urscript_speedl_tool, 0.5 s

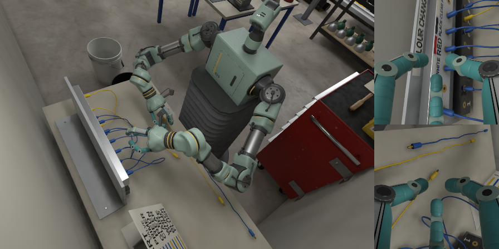R 85 872 569, 62 63 -47, -28 -39 -88, 26, tips 0 -21 147, 18 11 146, -18 11 146. L -56 723 394, -82 50 27, 47 32 83, 27, tips 0 22 146, 19 -10 147, -18 -11 147. Base. Camera 1018, 17 83 54, 98 -20 0

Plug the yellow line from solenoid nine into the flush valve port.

speedl(in_tool([-0.047, 0.047, 0.159, 0.00, 0.00, 0.00]), a=5) # right
rq_move(207) # right
set_thumb([0.000, 0.000, 0.000]) # right
set_index([0.000, 0.000, 0.000]) # right
set_middle([0.000, 0.000, 0.000]) # right
speedl(in_tool([-0.001, 0.000, 0.000, 0.00, 0.00, 0.00]), a=5) # left
rq_move(207) # left
set_thumb([0.000, 0.000, 0.000]) # left
set_index([0.000, 0.000, 0.000]) # left
set_middle([0.000, 0.000, 0.000]) # left
set_base([0.000, 0.000, 0.000])
